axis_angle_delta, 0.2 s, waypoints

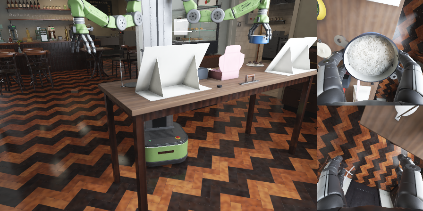R 408 -534 1054, 0 0 -100, 67 74 0, 126, tips 18 -74 147, 18 74 147, -18 74 147, -18 -74 147. L 343 653 1097, 0 0 -100, 90 44 0, 112, tips 19 67 148, 18 -61 148, -18 -61 148, -18 66 147. Base. Camera 1716 -328 1160, -92 17 -34, 19 98 -2

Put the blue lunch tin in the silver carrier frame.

right position: 0.0 0.0 0.0; rotation: -0.05 0.41 0.91 0.4; index: 0.0 0.0 0.0; middle: 0.0 0.0 0.0; ring: 0.0 0.0 0.0
left position: 5.4 -4.1 2.7; rotation: -0.06 0.05 -1.00 3.5; gripper: 9.8; thumb: -0.2 -2.4 0.3; index: 0.1 4.9 -0.3; middle: 0.1 4.9 -0.3; ring: 0.1 -5.4 -0.2
base: -0.1 0.0 0.0
